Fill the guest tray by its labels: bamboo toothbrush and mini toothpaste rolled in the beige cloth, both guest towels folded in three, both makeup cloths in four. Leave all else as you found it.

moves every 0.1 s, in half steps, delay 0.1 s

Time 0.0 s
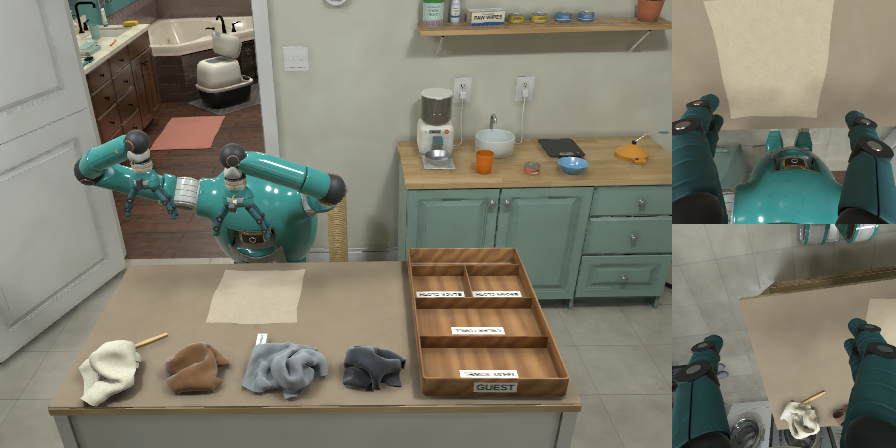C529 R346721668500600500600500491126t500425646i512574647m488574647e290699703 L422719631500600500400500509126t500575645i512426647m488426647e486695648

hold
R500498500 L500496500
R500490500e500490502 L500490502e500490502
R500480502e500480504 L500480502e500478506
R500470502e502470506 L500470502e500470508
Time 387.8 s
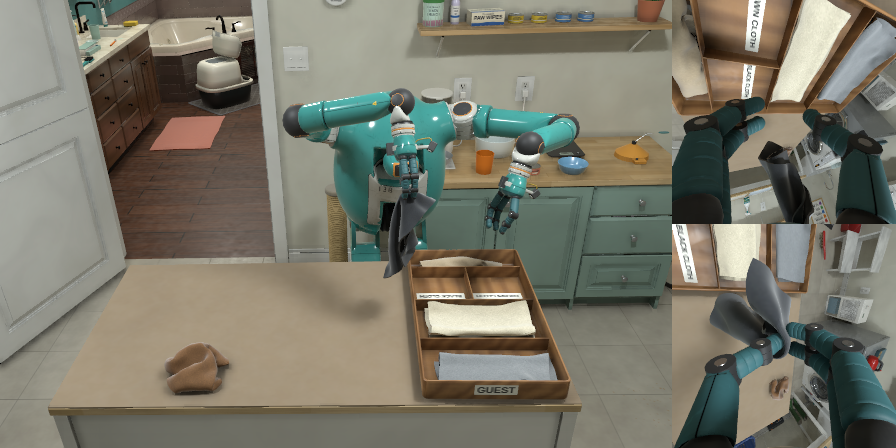C529 R539673599505586449509449415001t500492643i512510645m488510645e468644654 L601711616464586465523472407039t500529646i512472647m488472647e665673696

R524480519504500501500
R514488510
hold
hold
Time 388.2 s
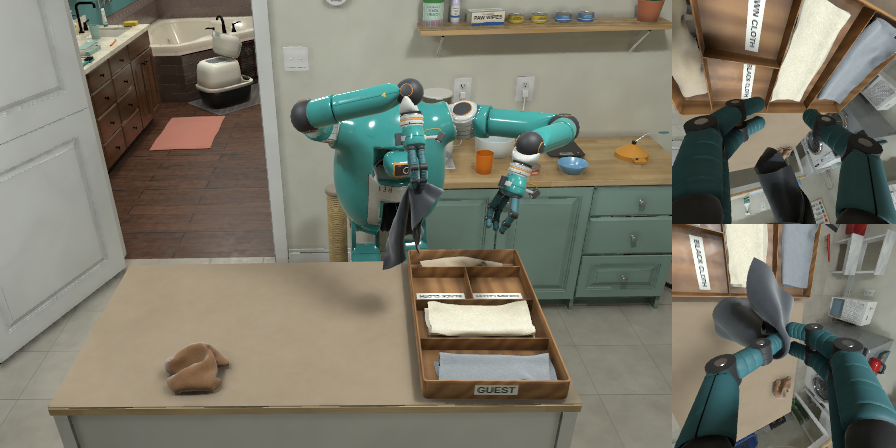C529 R542671601505587450509450414001t500492643i512510645m488510645e472642654 L601711616464586465523472407039t500529646i512472647m488472647e665673696

hold
hold
hold
hold
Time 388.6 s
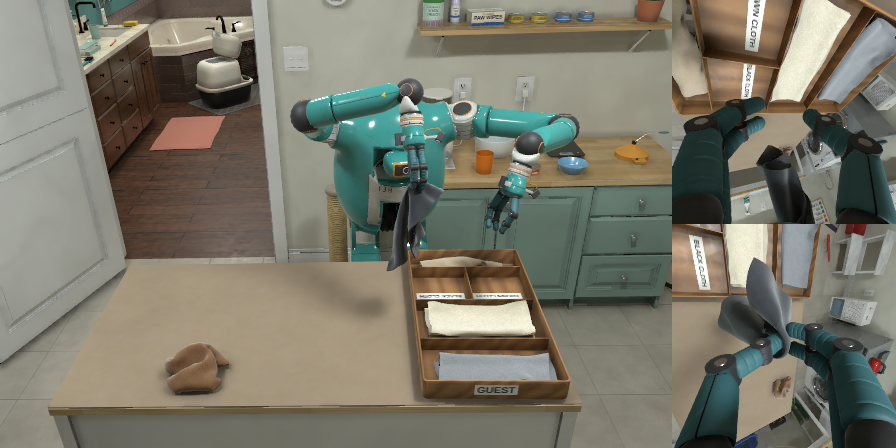C529 R542671601505587450509450414001t500492643i512510645m488510645e472642654 L601711616464586465523472407039t500529646i512472647m488472647e665673696

hold
B500499500
B500496499
B499492498
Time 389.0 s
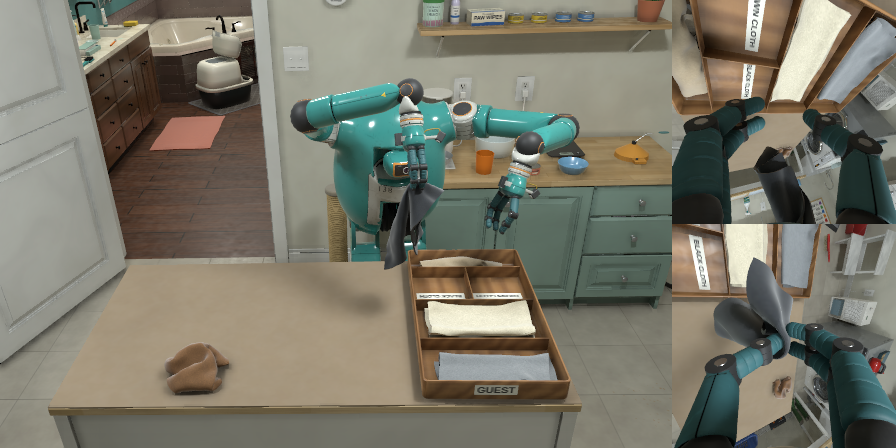C529 R542671601505587450509450414001t500492643i512510645m488510645e472642654 L601711616464586465523472407039t500529646i512472647m488472647e665673696

B498487497
B498482495
B498477494
B498473493
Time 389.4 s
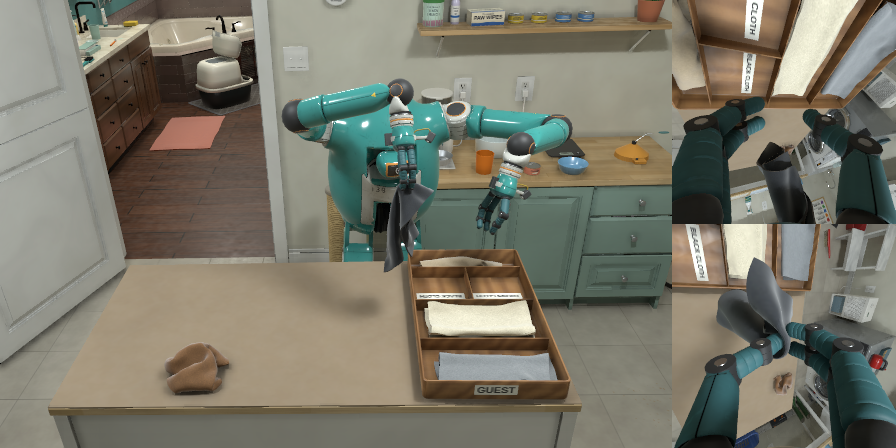C529 R534671601504587450508450414001t500492643i512510645m488510645e466642655 L593711615463586465522472407039t500529646i512472647m488472647e659673695

B497470493
B497468492
B497467492
B496465491
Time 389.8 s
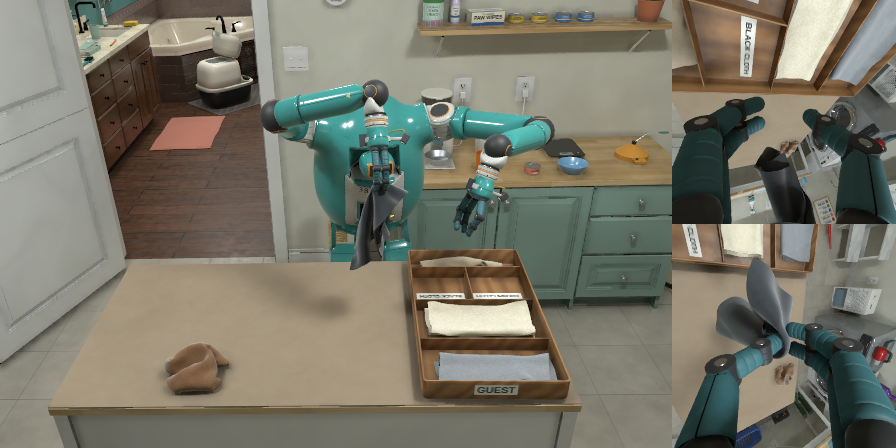C529 R517671601503587450506450414001t500492643i512510645m488510645e451642656 L576711614463586466520472406039t500529646i512472647m488472647e645673692

B496464491
B496463491
B496464491
B497466491
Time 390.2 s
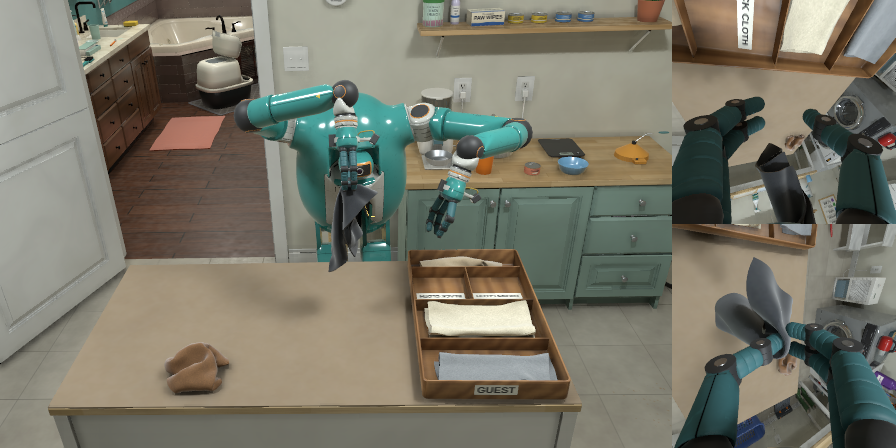C529 R494671602502587450503450413001t500492643i512510645m488510645e428642660 L554711613462586467517472406039t500529646i512472647m488472647e623673688

B497468492
B497470492
B497474493
B498477494
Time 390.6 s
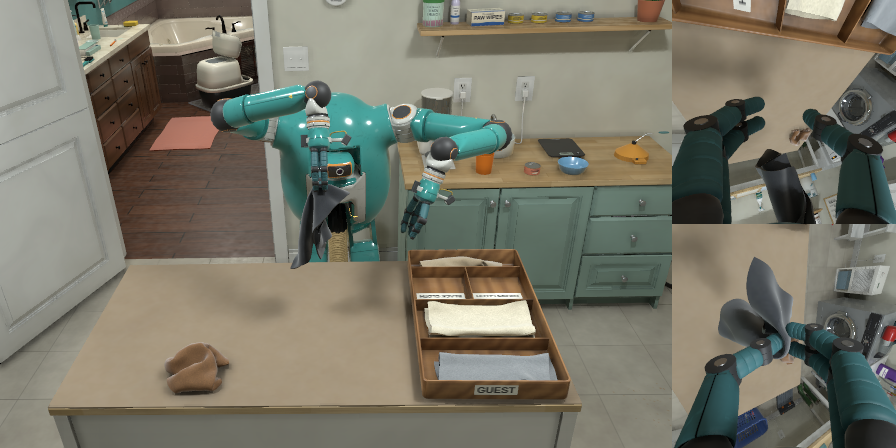C529 R479671603501587450502450413001t500492643i512509645m488510645e415642661 L539711612461586468515472405039t500529646i512472647m488472647e612673687

B498481496
B499486497
B499491497
B500496498
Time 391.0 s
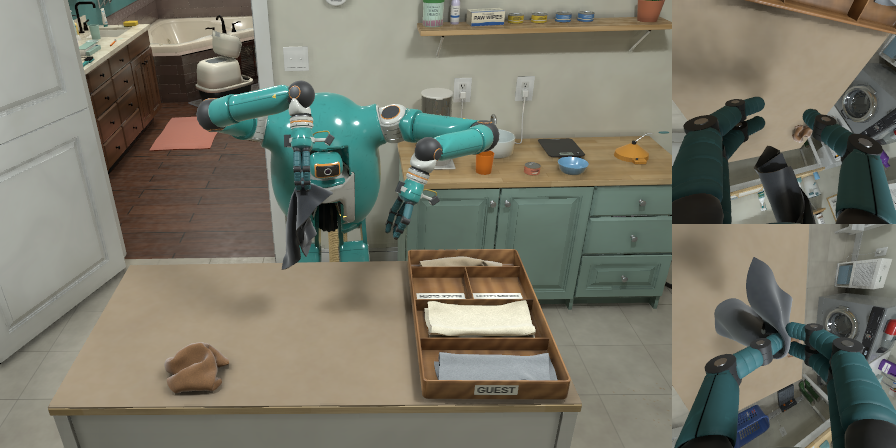C529 R470671604500587450501450413001t500492643i512509645m488510645e406642663 L529711612461586469514472405039t500529646i512472647m488472647e602673686

B500498500
B500497500
B500494500
L498498500 B499490500
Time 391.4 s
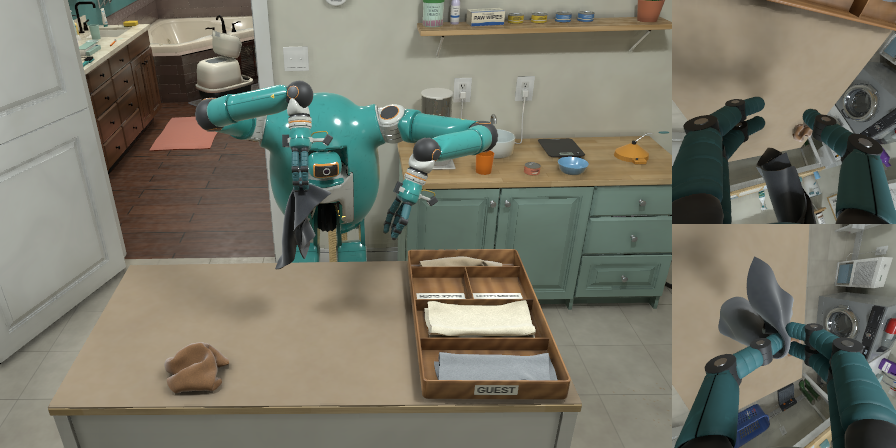C529 R469671604500587450501450413001t500492643i512509645m488510645e404642663 L528711612460586469513472405039t500529646i512472647m488472647e601673685

B499487500
B499485500
B500482500
B500480499
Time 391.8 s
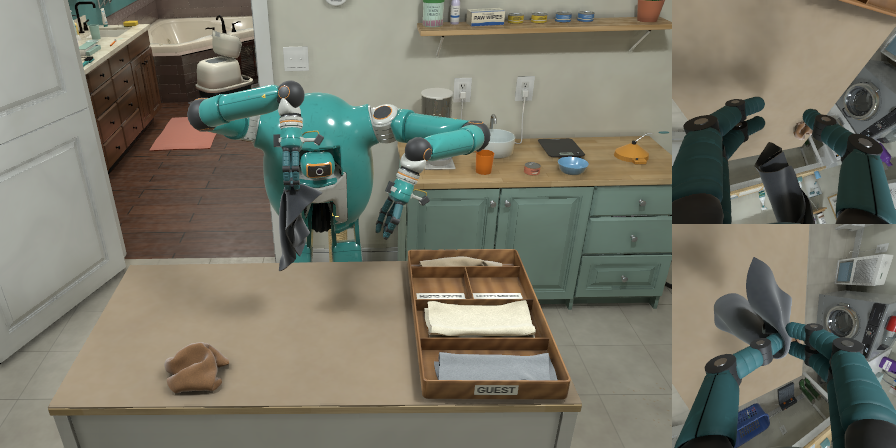C529 R462671604500587450500450413001t500492643i512509645m488510645e399642664 L522711612460586469513472405039t500529646i512472647m488472647e595673686

B499477499
B499475499
B499472500
B499470500
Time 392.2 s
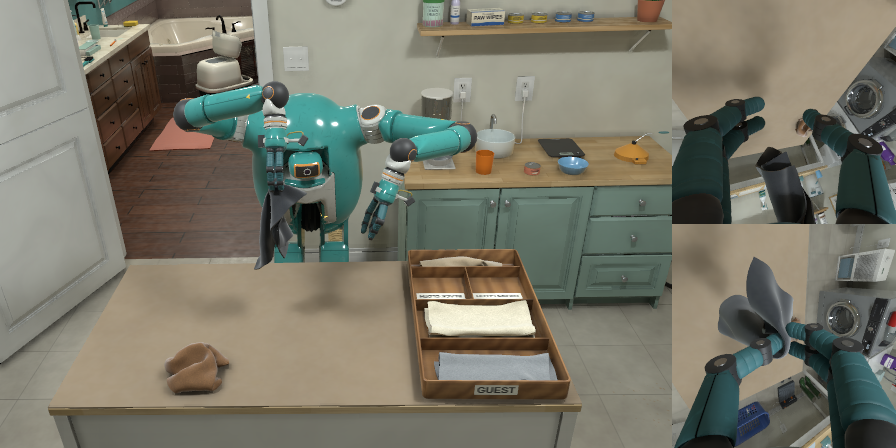C529 R452671604500587450500450413001t500492643i512509645m488510645e389642664 L511711612460586469513472405039t500529646i512472647m488472647e585673686

B498469499
B498467499
B499465499
B499464500
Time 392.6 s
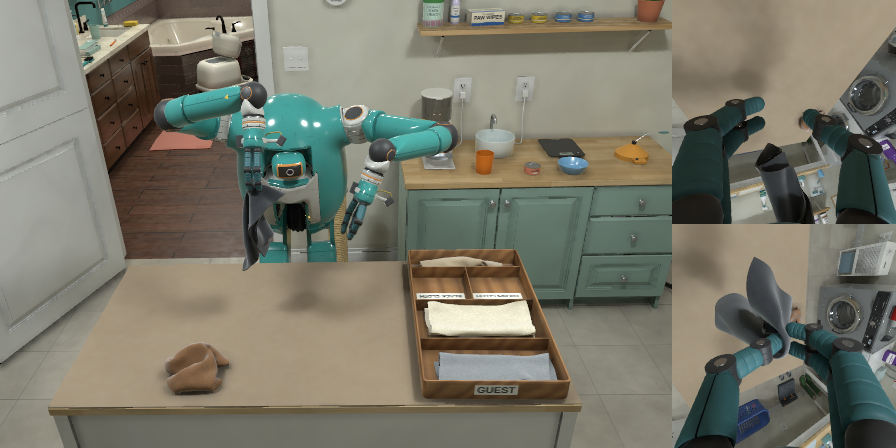C529 R435671605500587450500450413001t500492643i512509645m488510645e371642665 L495711613460586469513472405039t500529646i512472647m488472647e567673686

B498463499
B498462499
B499462499
B499462500
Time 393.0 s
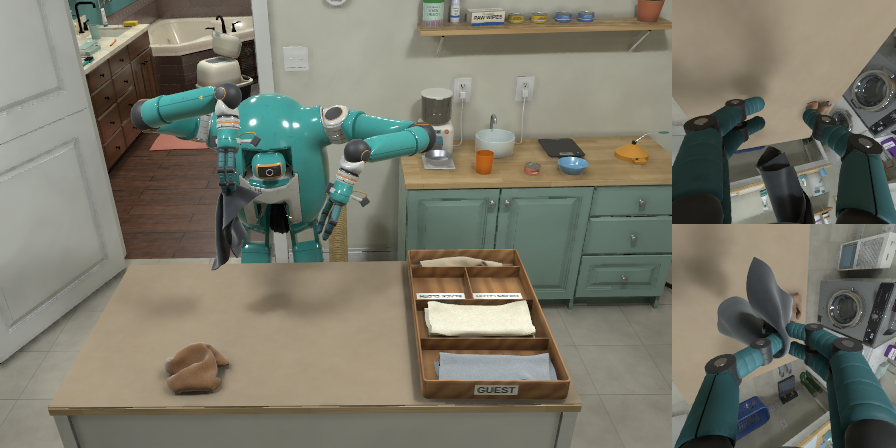C529 R420671606500587450500450413001t500492643i512509645m488510645e358642666 L480711614460586469513472405039t500529646i512472647m488472647e555673686

B498461499
B498461499
B499462499
B499462500
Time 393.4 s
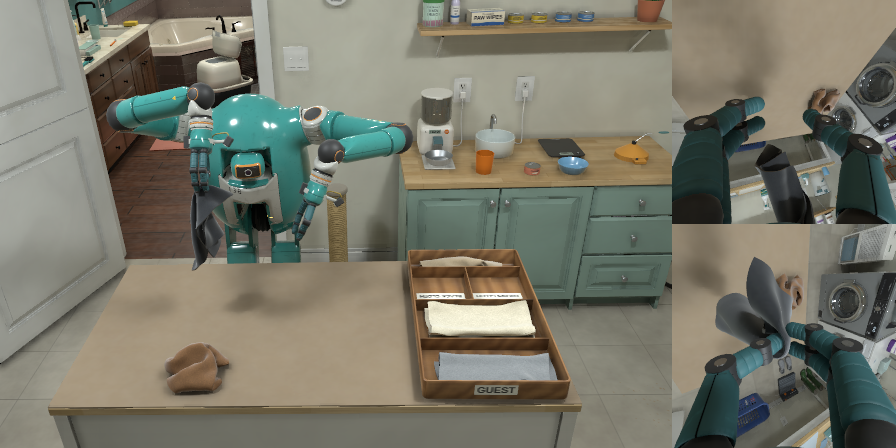C529 R400671607500587450500450413001t500492643i512509645m488510645e336642667 L460711614460586469512472405039t500529646i512472647m488472647e533673687

B498462500
B498463499
B499464499
B499466499
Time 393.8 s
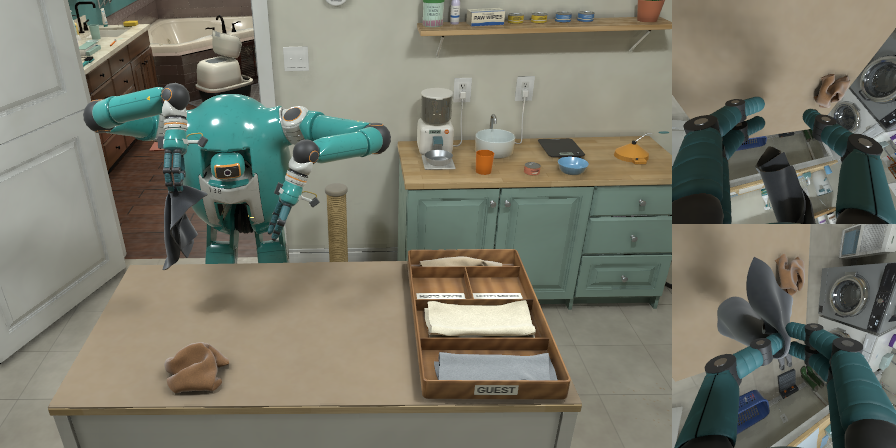C529 R384671607499587450499450413001t500492643i512509645m488510645e320642668 L444711615460586469512472405039t500529646i512472647m488472647e517673687

B499468499
B499470499
B499471500
B499473500
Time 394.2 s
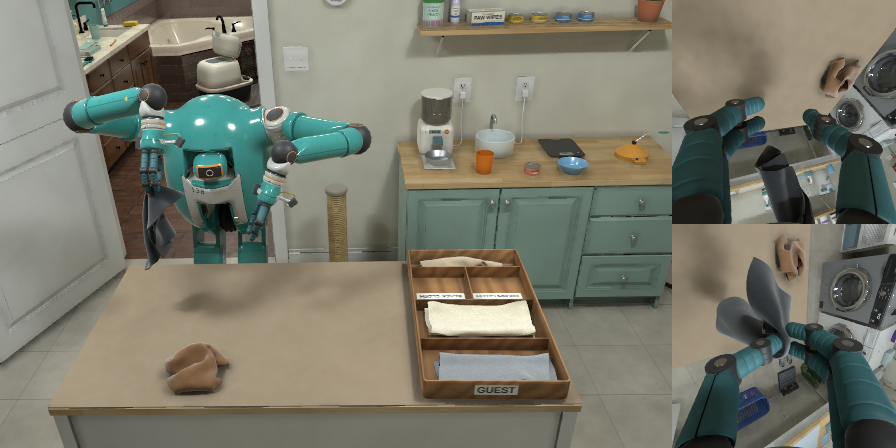C529 R370671608499587450499450413001t500492643i512509645m488510645e306642668 L430711615460586469512472405039t500529646i512472647m488472647e503673688

B499476500
B499479499
B499481499
B499483500
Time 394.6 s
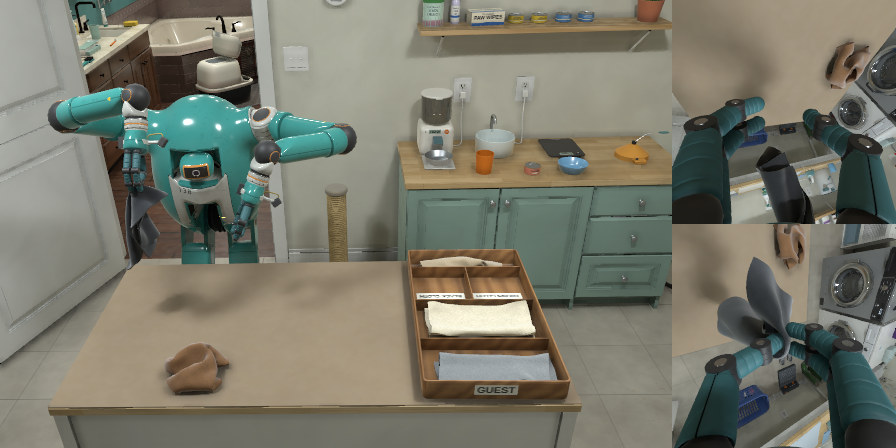C529 R360671608499587450499450413001t500492643i512509645m488510645e296642669 L420711616460586469512472405039t500529646i512472647m488472647e493673688

B499486500
B499488500
B500492500
B500495500
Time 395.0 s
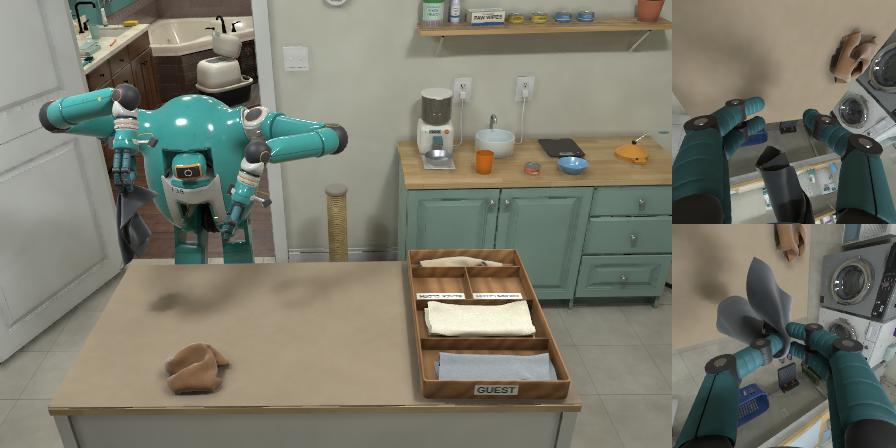C529 R354671609499587450499450413001t500492643i512509645m488510645e291642670 L414711616460586469512472405039t500529646i512472647m488472647e488673688

hold
hold
hold
hold
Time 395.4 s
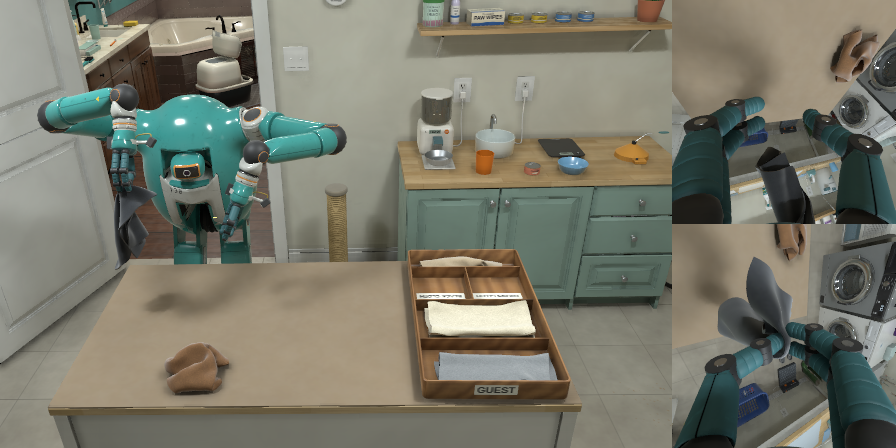C529 R354671609499587450499450413001t500492643i512509645m488510645e290642670 L414711616460586469512472405039t500529646i512472647m488472647e487673689

E495498
E480494
E466489
E464488
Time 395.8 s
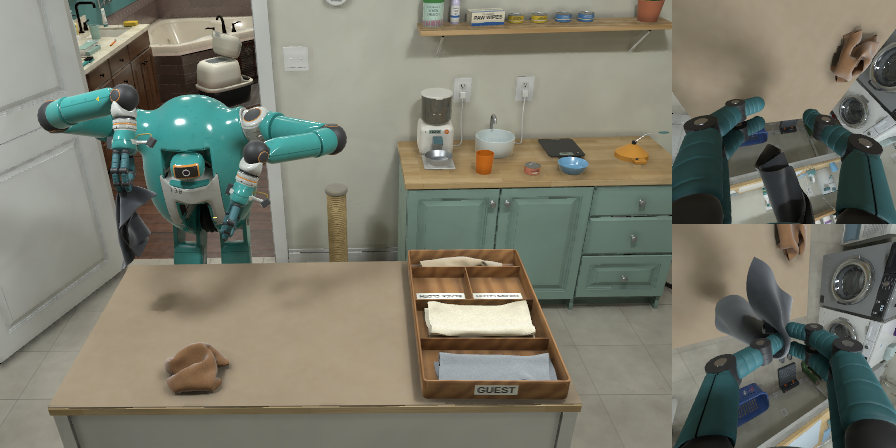C529 R354671609499587450499450413001t500492643i512509645m488510645e290642670 L414711616460586469512472405039t500529646i512472647m488472647e487673689

hold
hold
hold
hold
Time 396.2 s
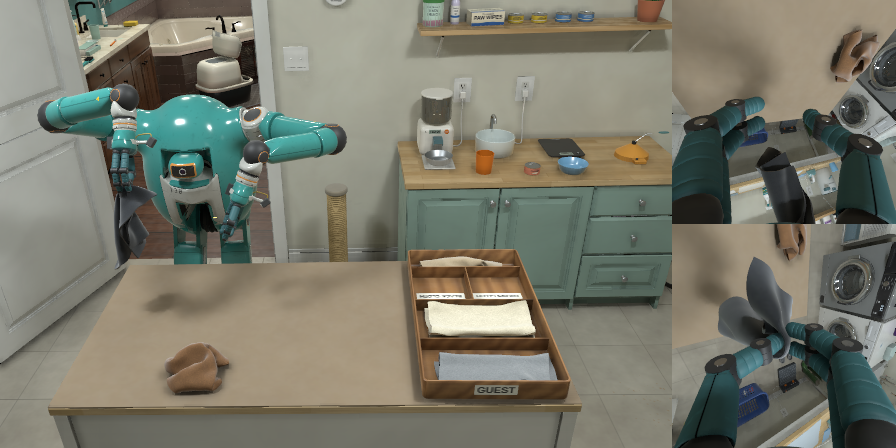C529 R354671609499587450499450413001t500492643i512509645m488510645e290642670 L414711616460586469512472405039t500529646i512472647m488472647e487673689

hold
hold
hold
hold
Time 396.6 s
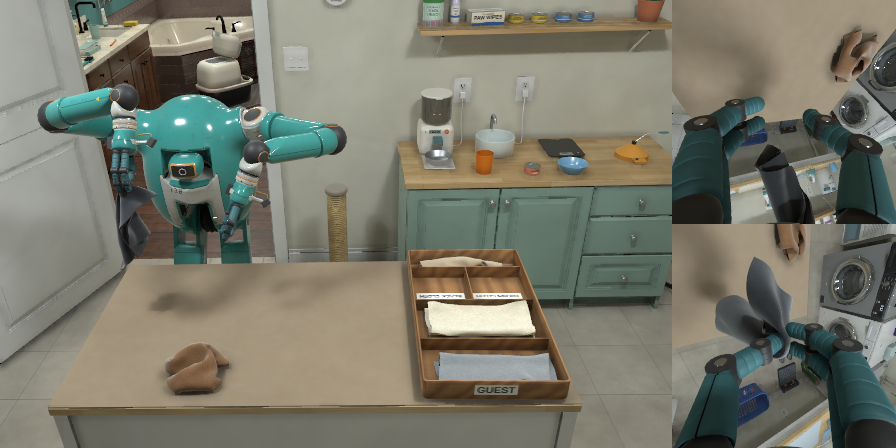C529 R354671609499587450499450413001t500492643i512509645m488510645e290642670 L414711616460586469512472405039t500529646i512472647m488472647e487673689

hold
hold
hold
hold
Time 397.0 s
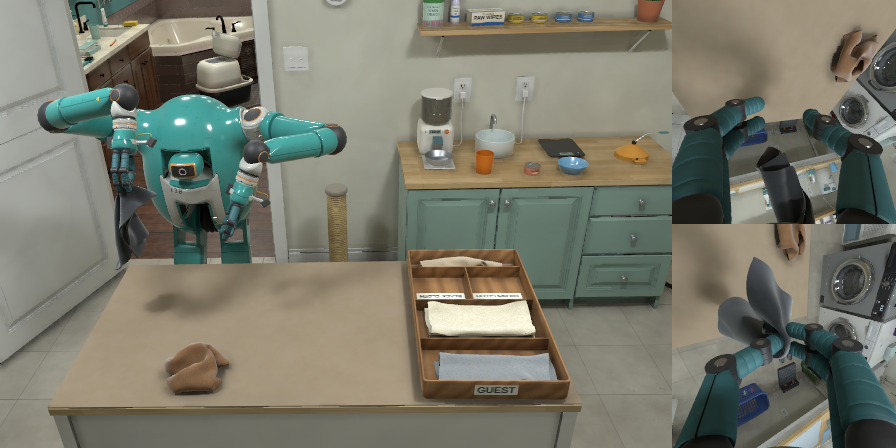C529 R354671609499587450499450413001t500492643i512509645m488510645e290642670 L414711616460586469512472405039t500529646i512472647m488472647e487673689

hold
hold
hold
hold
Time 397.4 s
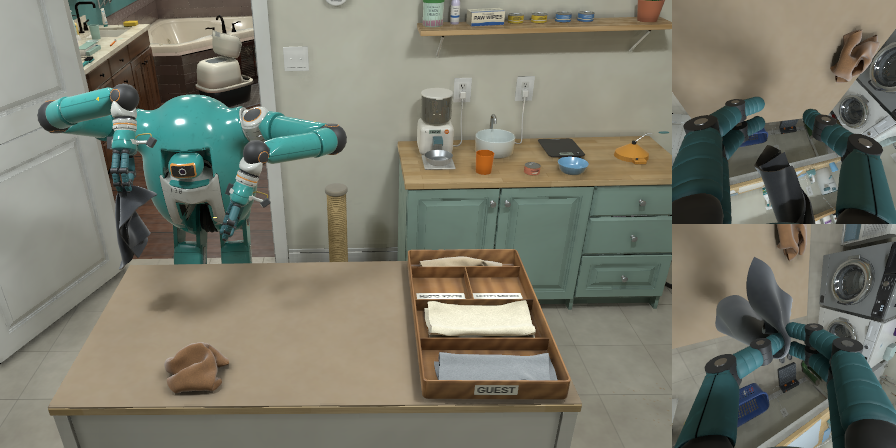C529 R354671609499587450499450413001t500492643i512509645m488510645e290642670 L414711616460586469512472405039t500529646i512472647m488472647e487673689

hold
hold
hold
hold
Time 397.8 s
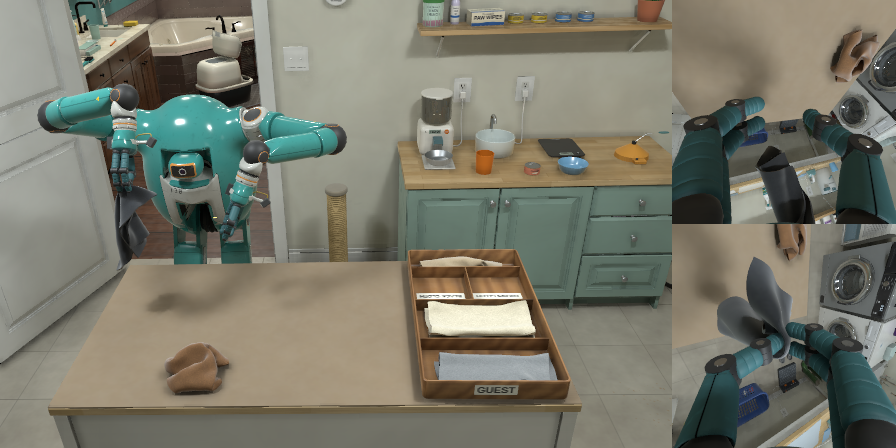C529 R354671609499587450499450413001t500492643i512509645m488510645e290642670 L414711616460586469512472405039t500529646i512472647m488472647e487673689

hold
hold
hold
hold
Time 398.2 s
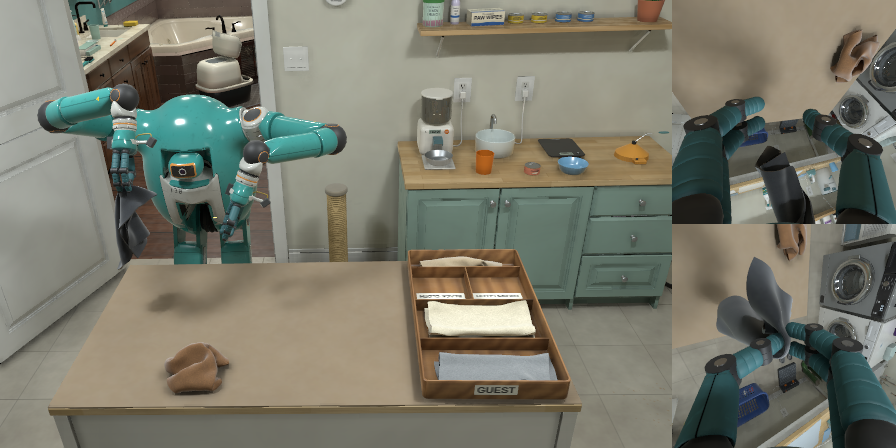C529 R354671609499587450499450413001t500492643i512509645m488510645e290642670 L414711616460586469512472405039t500529646i512472647m488472647e487673689

hold
L494492502494502500500
L488484506486504502500i500501500m500501500
L484476510480504504500
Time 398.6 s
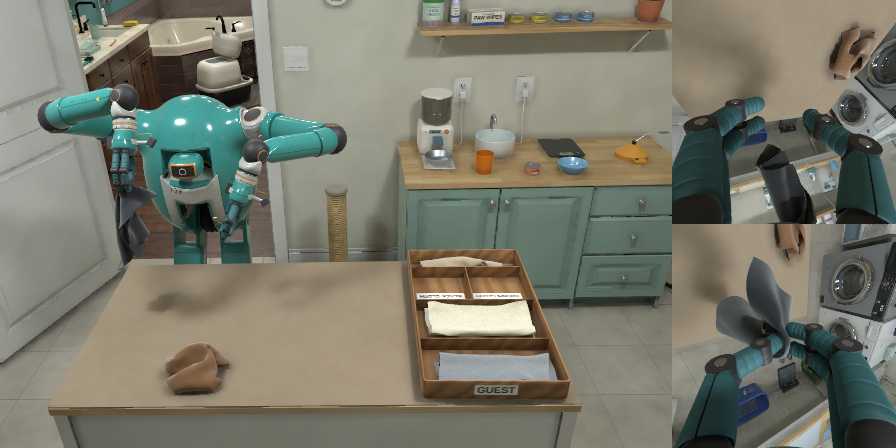C529 R354671609499587450499450413001t500492643i512509645m488510645e290642670 L413709617459585466511467406039t500529646i512472647m488472647e488672690

L480472512476506504500t500499500
L478470512474508502500
L476468512472508504500m500501500
L476464512468508506500t500499500i500501500
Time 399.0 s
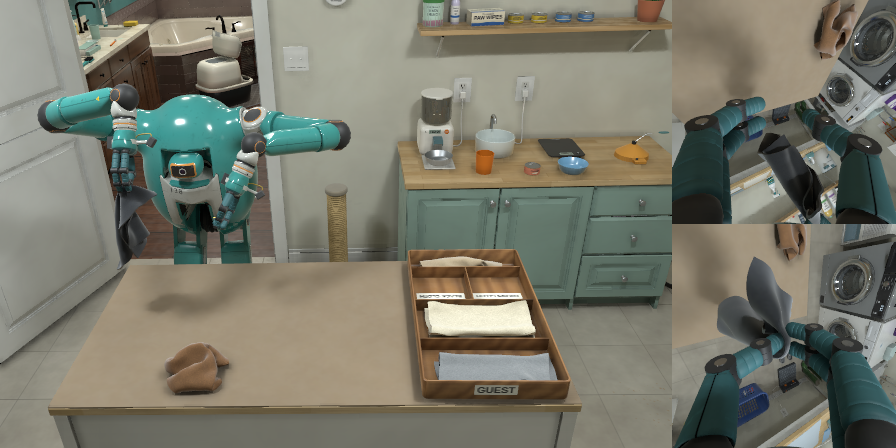C529 R354671609499587450499450413001t500492643i512509645m488510645e290642670 L409703619456577454508452413038t500528646i512473647m488473647e490671693

L474462514466508504500
L470458514464510504500t500499500i500501500m500501500
L468460514464510506500
L468460514464508506500t500496499i500503499m500503499
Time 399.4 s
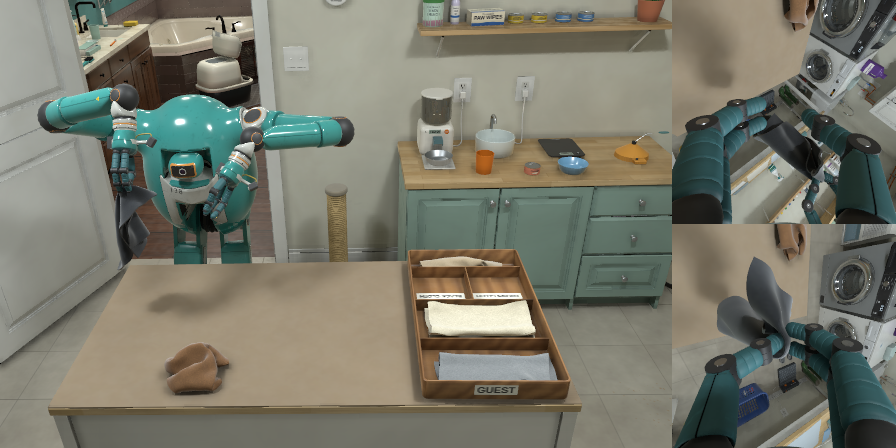C529 R354671609499587450499450413001t500492643i512509645m488510645e290642670 L401693622448558437504428430036t500527646i512474647m488474647e494670698

L468462512466508504500t500499500i500501500m500501500
L468462512466510504500t500496499i500503499m500503499
L466464512468510504500t500500501i500499500m500499500
L466466514472508506500i500501500m500501500e498510494
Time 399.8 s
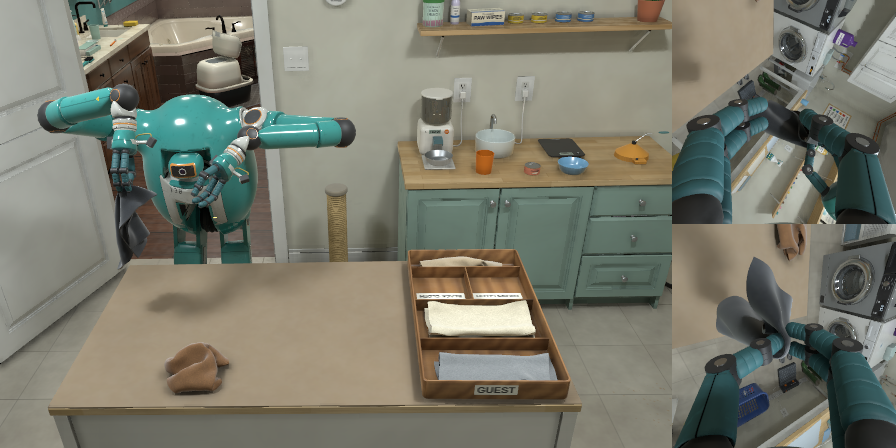C529 R354671609499587450499450413001t500492643i512509645m488510645e290642670 L395685624443541429503415448031t500524645i512476646m488476646e495671699

L468468512474506504500m500500501
L470472510478506504500t500501500
L472478506482504504500t500500499
L470484504488504502500
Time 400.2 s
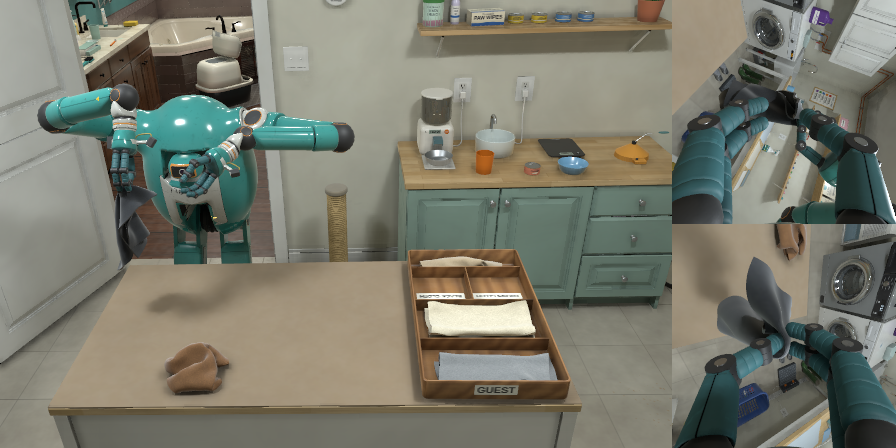C529 R354671609499587450499450413001t500492643i512509645m488510645e290642669 L387677627438525425504406466032t500525646i512476646m488476647e493676695

L470488502492502500500
L472490494
L470494486
L468496476
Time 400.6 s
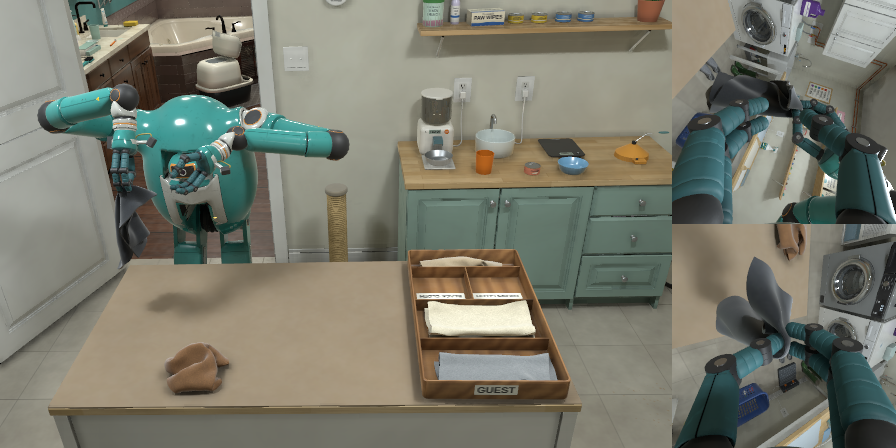C529 R354671609499587450499450413001t500492643i512509645m488510645e290642669 L381675626437522425504405469032t500525645i512476646m488476647e488679688

L468498470e468504464
L474496472
L482496480
L492500490
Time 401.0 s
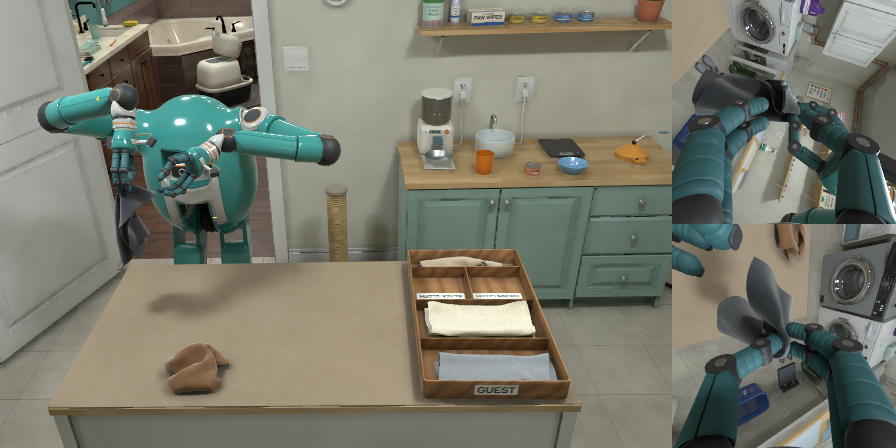C529 R354671609499587450499450413001t500492643i512509645m488510645e290642670 L375674620437522425504405469032t500525645i512476646m488476647e483679683

L498500496
hold
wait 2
L496502494
L490504488i500499500m500501499
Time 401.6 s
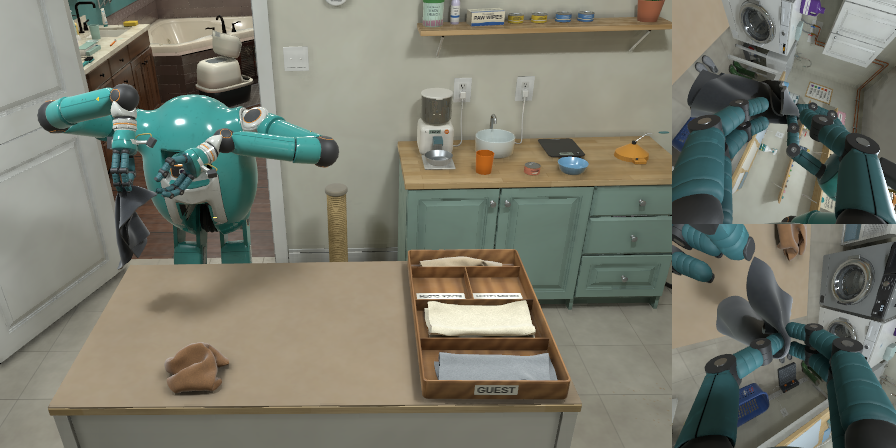C529 R354671609499587450499450413001t500492643i512509645m488510645e290642670 L374674619437522425504405469032t500525645i512476646m488476647e481680682

L486506482t500497500i500502500m500504499
L484506478t500499501i500501501m500501500
L482506476t500498500i500502500m500502500
L482506478t500501500i500501500m500499500
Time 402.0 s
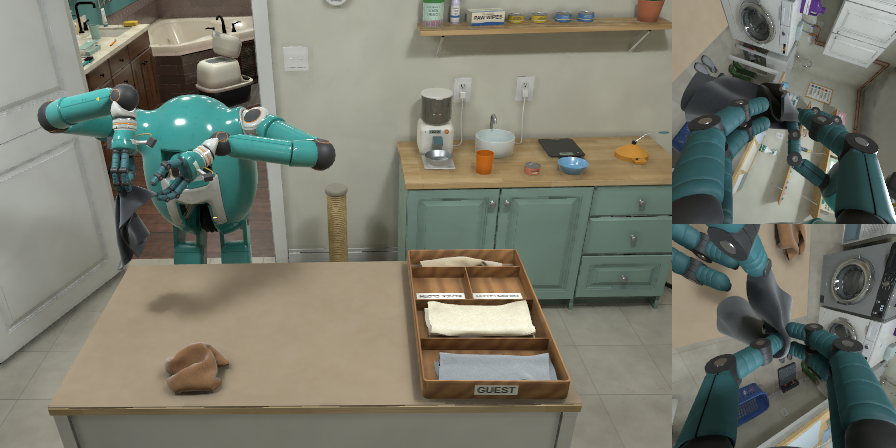C529 R354671609499587450499450413001t500492643i512509645m488510645e290642670 L371676615437522425504405469029t500524645i512477647m488478646e477682678

L484506482
L488504488t500501500
L494502494
hold
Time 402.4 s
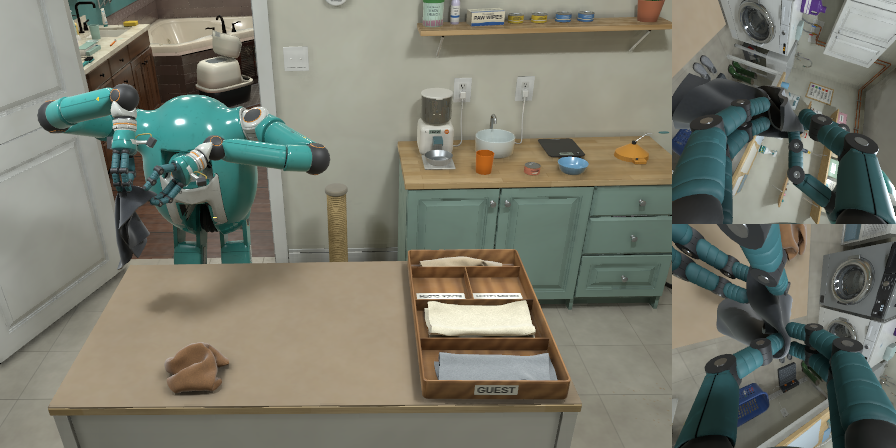C529 R354671609499587450499450413001t500492643i512509645m488510645e290642670 L368677612437522425504405469030t500524645i512478646m488477646e474683676

hold
Lt500497500i500503500m500503500
Lt500495499i500503499m500503499
Lt500497500i500502500m500502500
Lt500495498i500504499m500504499
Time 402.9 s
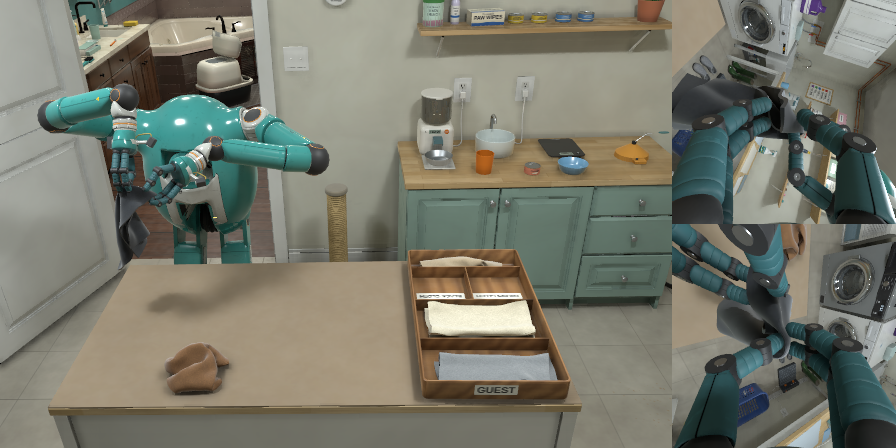C529 R354671609499587450499450413001t500492643i512509645m488510645e290642670 L368677611437522425504405469024t500521645i512480646m488479646e474683675

Lt500490497i500508498m500508498
Lt500500501i500500501m500501501
Lt500495499i500504499m500504499
Lt500503502i500499501m500499501
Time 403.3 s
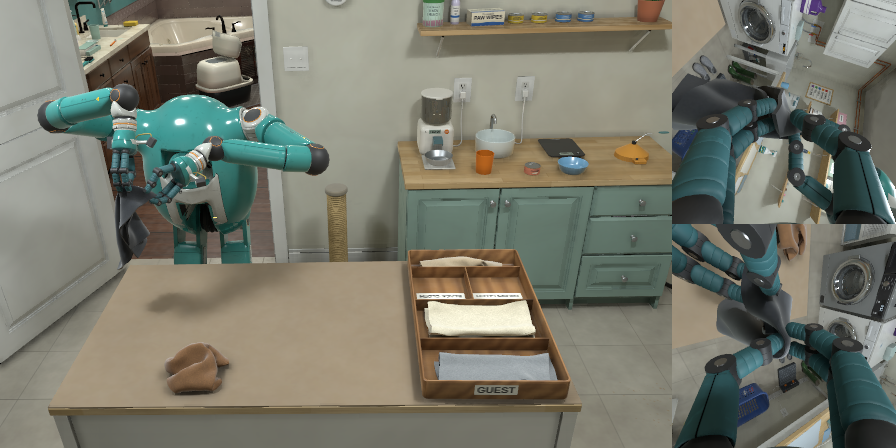C529 R354671609499587450499450413001t500492643i512509645m488510645e290642670 L368677611437522425504405469015t500516644i512484646m488484645e474683675

Lt500498500i500502500m500502500
Lt500494498i500504499m500504499
Lt500488495i500509497m500509497
Lt500484493i500513495m500513495
Lt500486493i500513495m500512495
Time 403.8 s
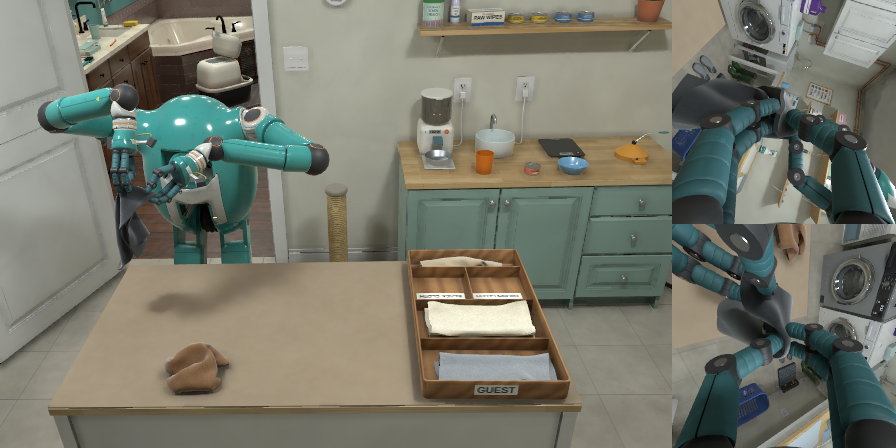C529 R354671609499587450499450413001t500492643i512509645m488510645e290642670 L368677611437522425504405469002t500508641i512489644m488489644e474683675

Lt500487494i500512496m500512496
Lt500487494
Lt500486493i500512495
Lt500485493i500512495m500513495
Lt500485492
Li500513494
Lt500485492m500514494
hold
hold
Lt500484492i500514494
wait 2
Rt500516491i500487494m500485493 Lt500484491m500515493
Rt500508496i500493497m500492497 Li500515493
Rt500493502i500506501m500505501
R500498500t500485502i500513501m500512501
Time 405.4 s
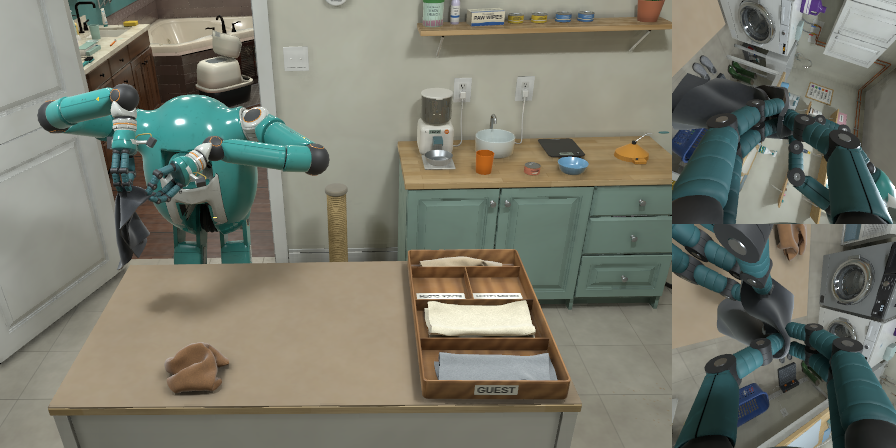C529 R354671609499587450499450413002t500491643i512510645m488511646e290642670 L368677611437522425504405469000t500505642i512492645m488492645e474683675

Rt500483503i500514502m500513501
Ri500510501
Rt500496500i500504500m500504500
Ri500501500
